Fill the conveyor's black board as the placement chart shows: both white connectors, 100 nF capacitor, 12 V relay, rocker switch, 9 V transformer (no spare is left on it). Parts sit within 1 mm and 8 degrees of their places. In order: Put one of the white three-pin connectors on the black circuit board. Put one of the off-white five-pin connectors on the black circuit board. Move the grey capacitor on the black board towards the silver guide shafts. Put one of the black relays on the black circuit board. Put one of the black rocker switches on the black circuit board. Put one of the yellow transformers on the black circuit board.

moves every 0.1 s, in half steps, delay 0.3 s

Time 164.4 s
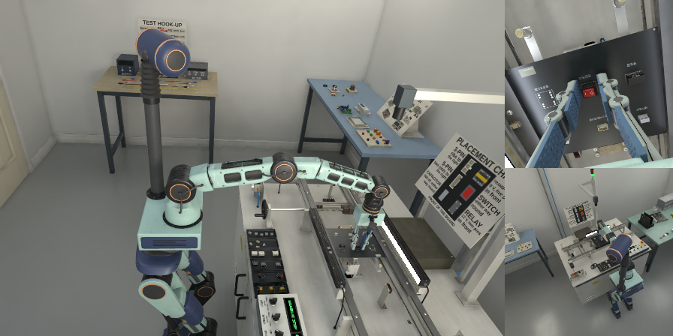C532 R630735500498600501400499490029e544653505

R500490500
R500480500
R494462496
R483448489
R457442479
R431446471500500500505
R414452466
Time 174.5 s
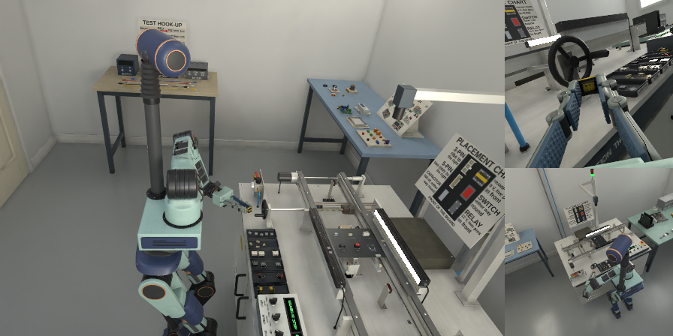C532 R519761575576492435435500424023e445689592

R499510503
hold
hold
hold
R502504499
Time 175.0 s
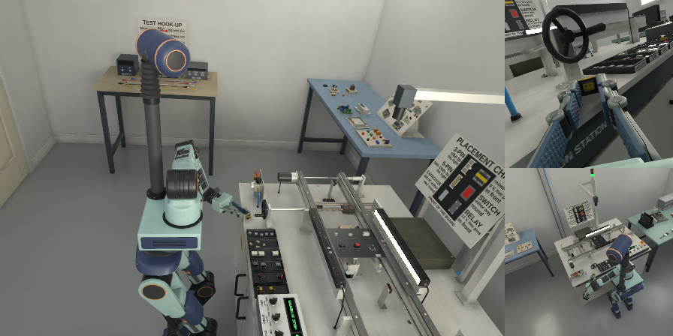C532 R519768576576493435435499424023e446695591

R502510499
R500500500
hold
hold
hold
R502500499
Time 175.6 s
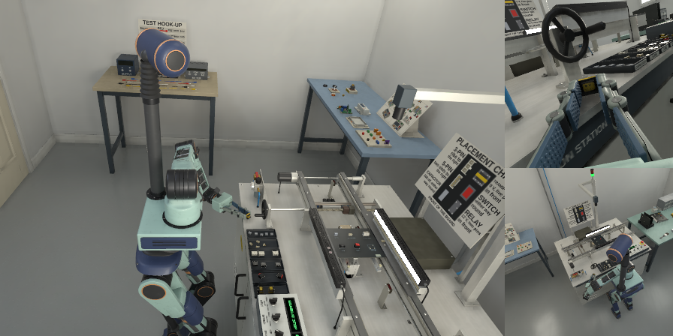C532 R519768576576494435435499424023e446694591

hold
R502500499500500500519
hold
hold
hold
hold
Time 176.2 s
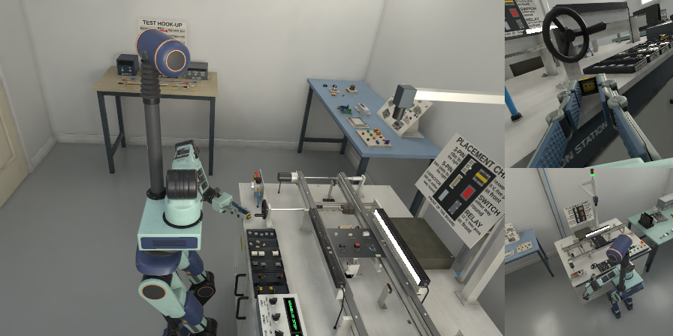C532 R519768576576493435435499424030e446694591

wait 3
R503496501
R503492501503500503500
R500490500511500513500
R499494498519500523500
R502494499526502531500
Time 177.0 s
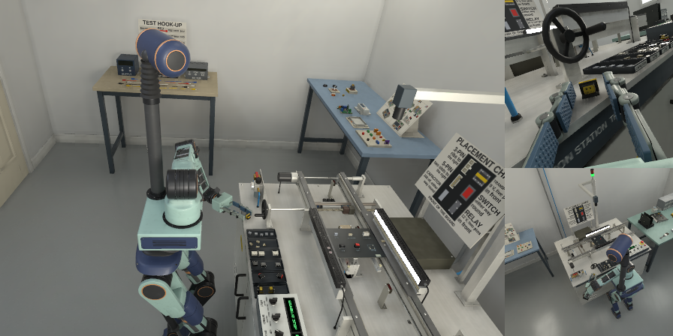C532 R519768576576494436435499424043e446692591

R502494499532502538500
R500494500535502541500
R499494498534500543500
R504492499534500543500
R503492497537502544500
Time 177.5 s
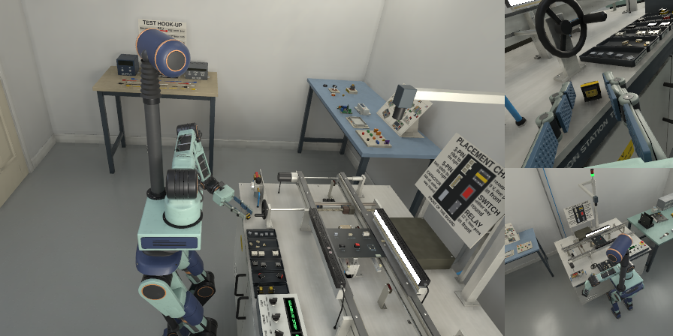C532 R520766576573529438436499423043e451662592

R505492496536502543500
R507492495536500543500
R504494494534500543500
R504496494534502543500
R506496494534502543500
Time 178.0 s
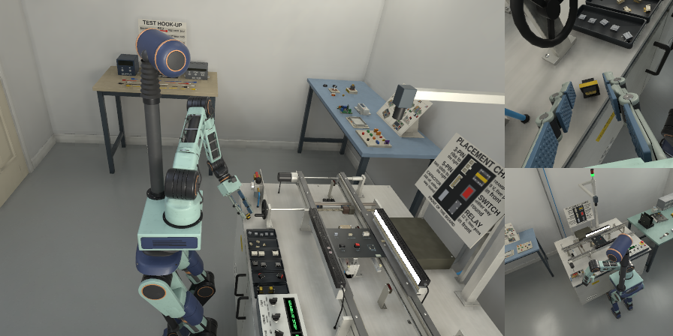C532 R521765575552573456437499423043e467629579

R508496493534500543500
R507498495533500539500
R508500497529502534500
R506500498522502528500
R503500497516500522500
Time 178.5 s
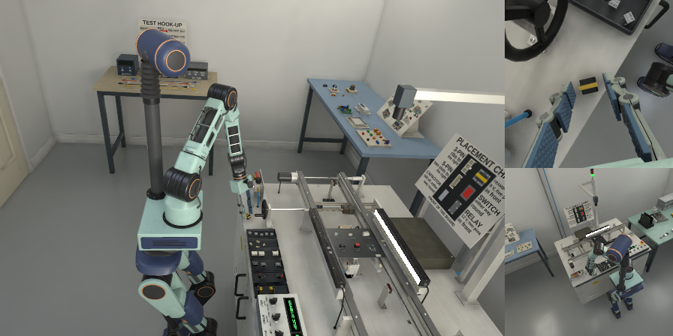C532 R522764573517597484437498422043e494613555

R501506497508500512500
R501510497504500505500
hold
R500502500
hold
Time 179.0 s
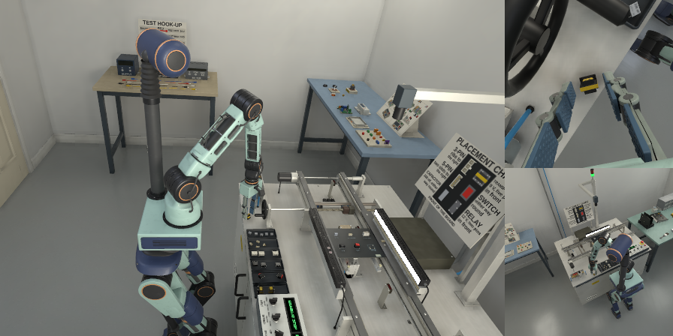C532 R523765573498600500437499422043e509614540

hold
R500500500500500500477
hold
hold
hold
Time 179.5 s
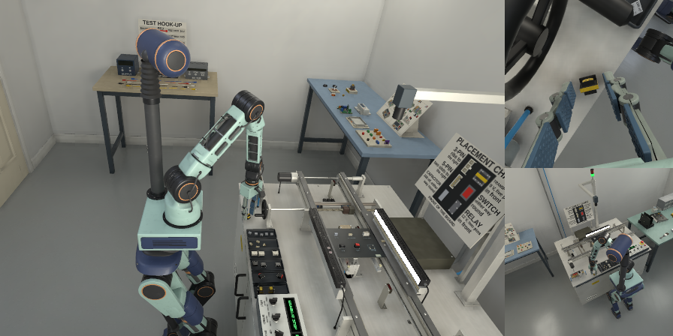C532 R523765573498600500437499422042e509614540

hold
hold
R499500498500500500494
hold
R500500500
hold
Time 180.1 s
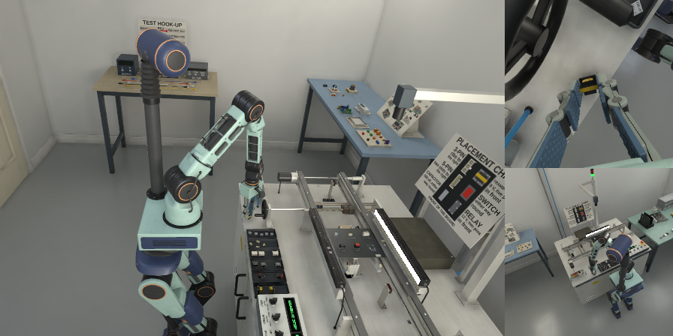C532 R523765573498600500437499422024e509614540

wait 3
R500498500
R500496500500502500500
R500496500500510500500
R500498500500524500500
R500500500500546500500
R502502499500566500500
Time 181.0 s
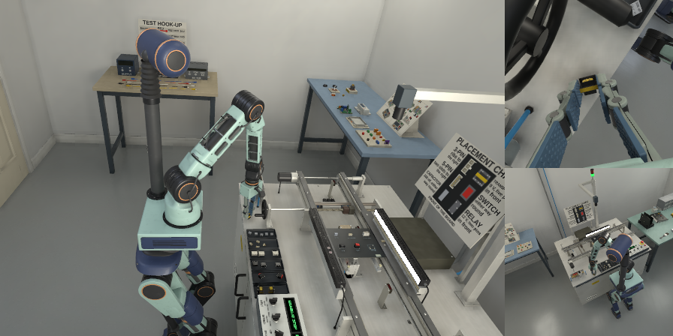C532 R523765573498600500436499423023e509614539

R500502500500580500500
R501500502500590500500
R500498500500592500500
R500498500500590500500
R500500500500590500500
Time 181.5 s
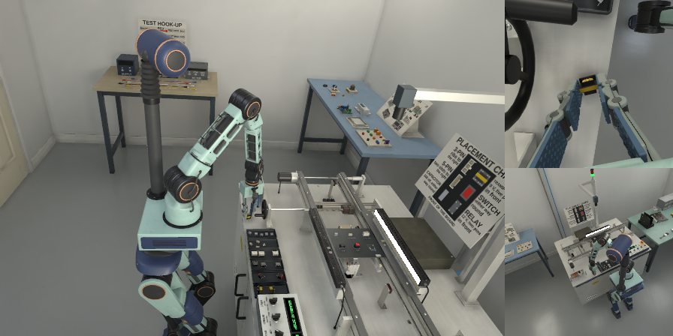C532 R523765572498600501408499462023e506613543

R500502500500592500500
R500500500500592500500
R498500501500592500500
R498500501500592500500
R500500500500592500500
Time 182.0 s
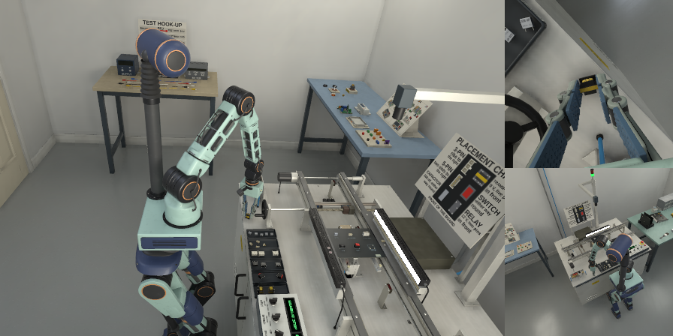C532 R522765573500600502412499547023e500613548

R502500499500592500500
R502500499500590500500
R500500500500584500500
R500500500500574500500
R500502500500556500500
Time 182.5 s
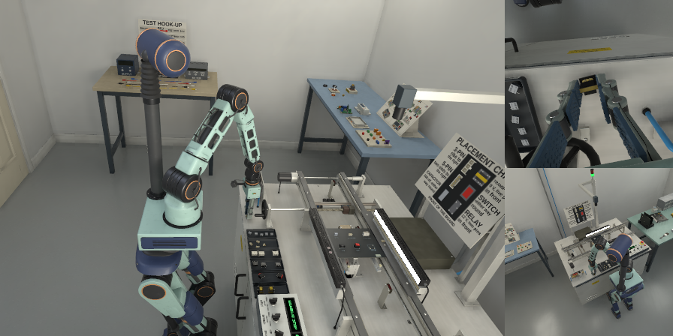C532 R522765573502600502489499599023e493613554

R500502500500532500500
R500502500500514500500
hold
hold
R500500500500500500519
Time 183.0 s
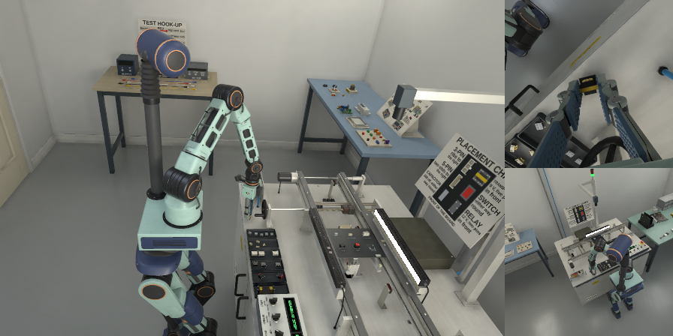C532 R522765574502600501540498592023e490614557

hold
hold
hold
hold
hold
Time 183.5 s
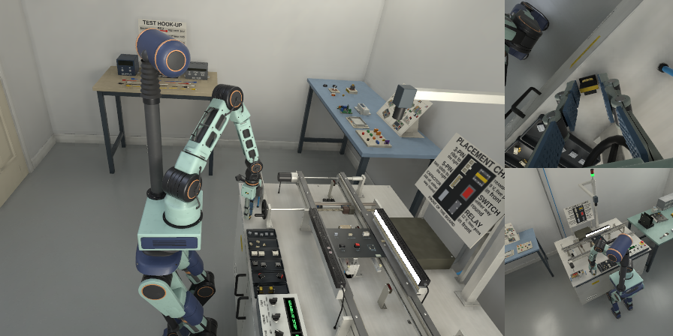C532 R522765574502600501541498591041e490614558

R500496500499500498500
R500492500497500497500
R498494501495500491500
R497500503493500486500
R494506502490500478500
R496506501487500475500
